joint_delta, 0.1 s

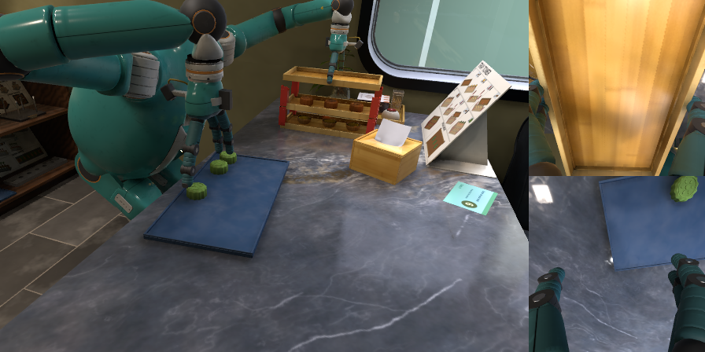R joints 117 121 -67 120 -67 97 120, 382 -419 187, 0 0 -100, 0 100 0, 126, tips 0 -75 146, 12 74 147, -12 74 147. L joints 110 100 -57 103 -74 102 -57, 483 388 190, 0 0 -100, -1 -100 0, 126, tips 0 89 137, 12 -86 139, -12 -86 139. Torso joints 278. Base. Camera 660 -965 472, -26 85 -46, 95 31 4

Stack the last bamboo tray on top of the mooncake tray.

L490497498506496485503500t500467512i500524509m500524509 B500500500
